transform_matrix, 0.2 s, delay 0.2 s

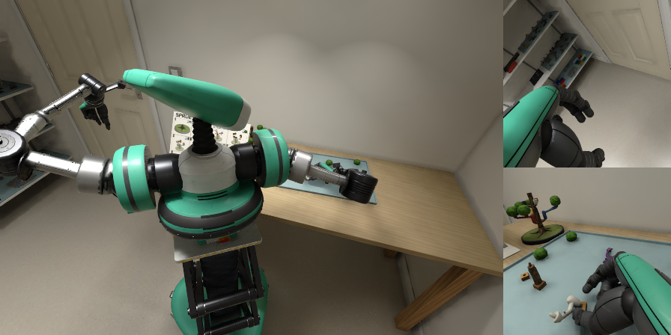R 258 -531 30, 28 69 -66, 96 -24 16, 12, tips 16 27 124, 15 66 125, 6 43 72, -10 40 64, -22 40 57. L 475 368 331, 0 0 -100, -85 -53 0, 45, tips 15 -16 124, 24 -76 125, 6 -77 125, -10 -40 66, -21 -39 59. Base. Camera -538 44 835, 74 -24 -63, -28 -96 3
right matrix: 0.043 0.958 0.285 0.258 0.681 -0.237 0.693 -0.531 0.731 0.164 -0.662 0.030; gripper: 0.012; thumb: 0.016 0.027 0.124; index: 0.015 0.066 0.125; middle: 0.006 0.043 0.072; ring: -0.010 0.040 0.064; little: -0.022 0.040 0.057
left matrix: 0.530 -0.848 -0.001 0.475 -0.848 -0.530 0.005 0.368 -0.005 -0.002 -1.000 0.331; gripper: 0.045; thumb: 0.015 -0.016 0.124; index: 0.024 -0.076 0.125; middle: 0.006 -0.077 0.125; ring: -0.010 -0.040 0.066; little: -0.021 -0.039 0.059
base: 0.000 0.000 0.000

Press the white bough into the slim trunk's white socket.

right matrix: 0.033 0.965 0.260 0.252 0.699 -0.208 0.685 -0.546 0.715 0.159 -0.681 0.030; gripper: 0.013; index: 0.015 0.067 0.126; middle: 0.006 0.044 0.074; ring: -0.010 0.040 0.065; little: -0.021 0.040 0.059
left matrix: 0.530 -0.848 -0.001 0.475 -0.848 -0.530 0.005 0.369 -0.005 -0.002 -1.000 0.331; gripper: 0.046
